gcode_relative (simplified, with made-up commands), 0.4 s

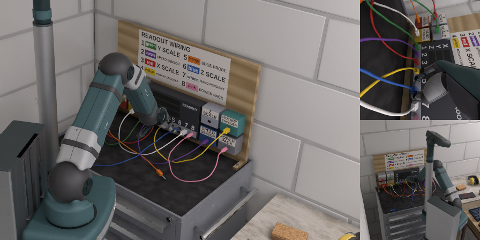R 239 663 80, 54 38 -75, -37 91 20, 2, tips 14 28 125, 26 49 120, 5 40 64. Base. Camera 471 -1155 1118, -10 87 -48, 99 15 6

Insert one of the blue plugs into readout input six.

G91 G1 X1.8 Y1.8 Z0.7 A0.0 B0.0 C0.0 S0.0
